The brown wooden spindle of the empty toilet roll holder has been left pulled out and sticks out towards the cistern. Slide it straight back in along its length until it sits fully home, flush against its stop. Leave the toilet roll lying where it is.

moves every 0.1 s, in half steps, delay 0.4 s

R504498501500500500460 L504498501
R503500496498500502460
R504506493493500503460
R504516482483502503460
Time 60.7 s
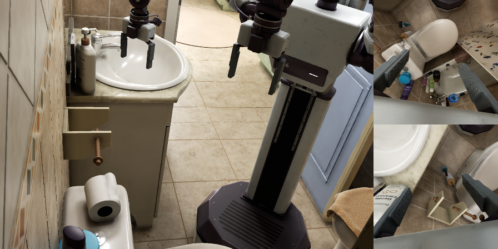C534 R480658574500600499584500445104e508565623 L560613474500600500583500445104e626532499

R505526468474504505460
R507536457468506508460
R509540449465506509460
R510538443465508511460
R508534440465508511460
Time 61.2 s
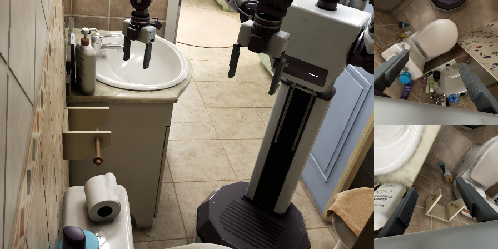C534 R480660571499600494583497445077e508569627 L560613473500600500583500445104e626532499

R509534437465508511460
R506532434465510511500
R505532427467512514500
R504530421467514514500
R504526413469516514500
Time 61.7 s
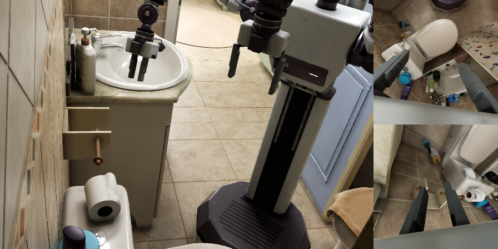C534 R481671556489591461580486442028e509584637 L560613474501600500584500445104e626532499

R504526403470518516500
R503526396476522517500
R499522398480524516500
R493518396485526515500
R490518398491528514500
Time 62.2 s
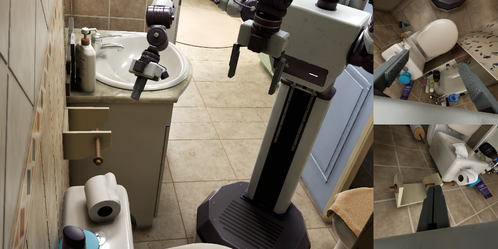C534 R482680534473574439575477438000e505596636 L560613474500600500583500445104e626532499

R490516400497530514500
R487514403501530513500
R480514408506532511500
R475516415510534510500
R471518423515536507500
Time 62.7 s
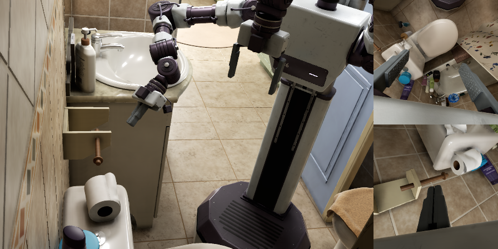C534 R480686507450561438563477426000e500629617 L560613474500600500583500445104e626532499

R471524433517536506500
R469528443518530504500
R463532450516526503500
R459534461510518502500e512470413
R459536473
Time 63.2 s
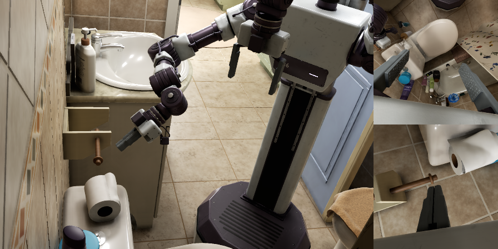C534 R474691483430560461539488409000e505651581 L560613473500600500583500445104e626532499

R466528487502502500500
R476522495
R488512500
hold
hold
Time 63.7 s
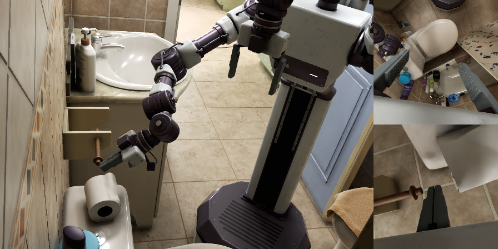C534 R463700471423561479524497403000e510648556 L560613473500600500583500445104e626532500

hold
hold
hold
R503496505
hold
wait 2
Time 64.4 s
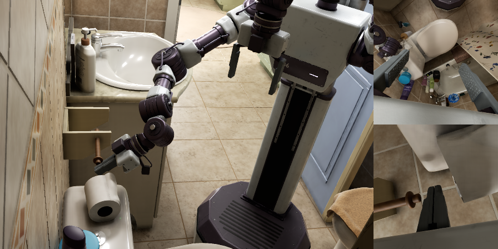C534 R461702470423561479524497403000e510647554 L560613474500600500583500445104e626532500

R503498507
R501498513
R500498518
R499500522
R498500528
R495498534
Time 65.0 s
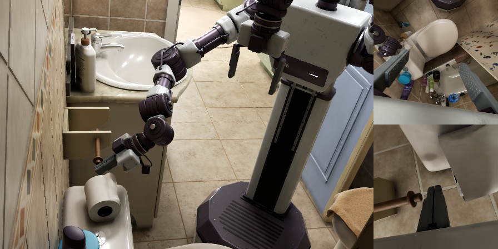C534 R461702471423561479524497403000e510647555 L560613474501600500583500445104e626532500

R493498545
R490498557
R487498561
R487498561
R489498553
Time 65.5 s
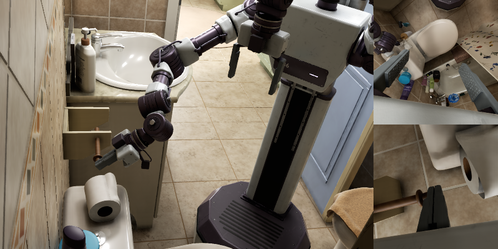C534 R460702477423561479524497403000e508648562 L560613473501600500583500445104e626532500

R491498545e488490536
R493498533500500500500
R498496522
R498498518
R501498515
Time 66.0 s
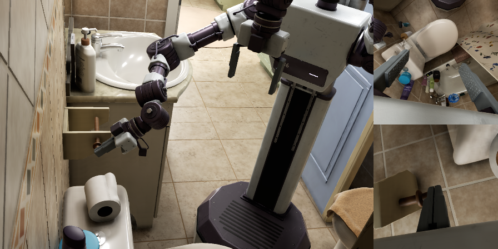C534 R457702492424561479524497403000e504648576 L560613474501600500583500445104e626532499

R501498513
R500498508
R501498506
hold
R505496495
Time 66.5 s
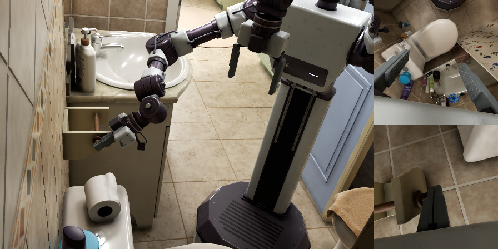C534 R455702498424561479524497403000e503647582 L560613474501600500583500445104e626532499

R511494486
R521486476
R527478477
R524484484 L504500499
hold
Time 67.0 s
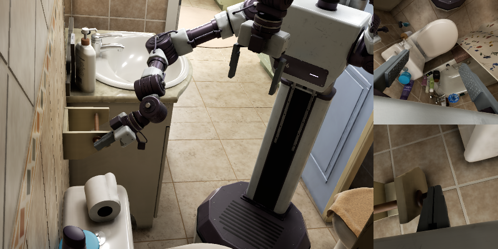C534 R455702499424561479524497403000e503647582 L560613473501600500583500445104e626532499

hold
hold
R511488496498500502540
R522474490497498505540
R530460484494498507540
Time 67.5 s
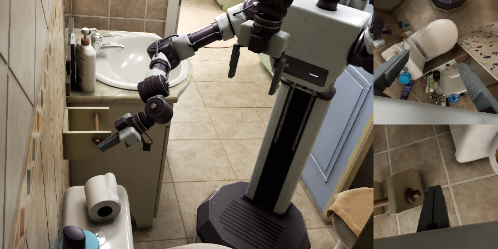C534 R459699494424561479524497403000e504649579 L560613473500600500584500445104e626532499

R531446480494498509540
R526440475494498511540
R520434473493498513540
R514432474494498511540
R511434476494498511540
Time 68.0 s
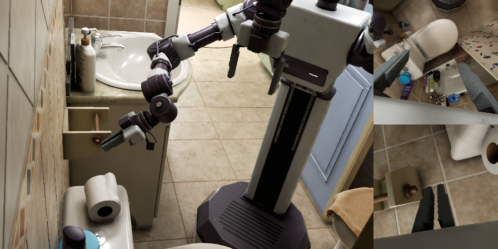C534 R462696493422559477525496403009e505650578 L560613474501600500583500445104e626532499

R510444480494498509540
R507454485494498507540
R506468491497498505537
R503480495 L504498501
R502490498
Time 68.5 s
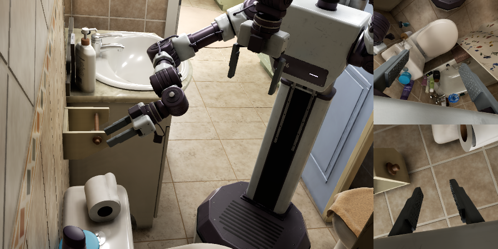C534 R467679486417549472528492404058e504648574 L560613474501600500583500445104e626532499

hold
hold
hold
hold
hold
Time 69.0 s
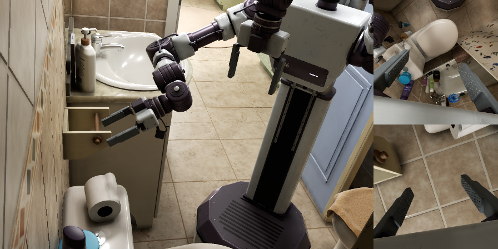C534 R468672483416545470529491405103e504646572 L560613474501600500583500445104e626532499

R504496499
hold
hold
hold
hold
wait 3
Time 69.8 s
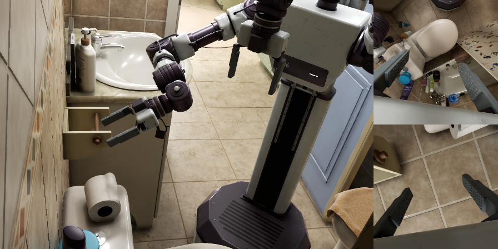C534 R468672483416545470529491405104e504647572 L560613474501600500583500445104e626532499

hold
hold
hold
hold
hold
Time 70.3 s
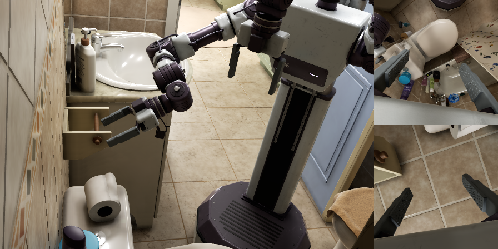C534 R468672483416545470529491405104e504647572 L560613474501600500583500445104e626532499

done
